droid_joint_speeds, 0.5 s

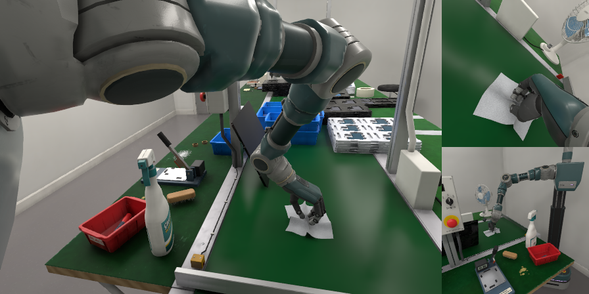R joints 61 77 -113 75 67 -68 147, 280 -623 11, -2 -1 -100, -66 -75 2, 7, tips 16 39 122, 21 59 124, 4 61 124, -12 58 122, -28 60 109. Torso joints 757. Camera -157 -122 485, 82 -45 -36, -51 -86 -7

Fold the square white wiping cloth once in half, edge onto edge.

[0.01, 0.01, 0.00, 0.00, 0.00, -0.01, -0.01, 1.00, 0.000, 0.013, -0.004, 0.000, -0.007, -0.002, 0.000, -0.007, -0.001, 0.000, -0.002, 0.000, 0.000, 0.000, 0.000, 0.000]
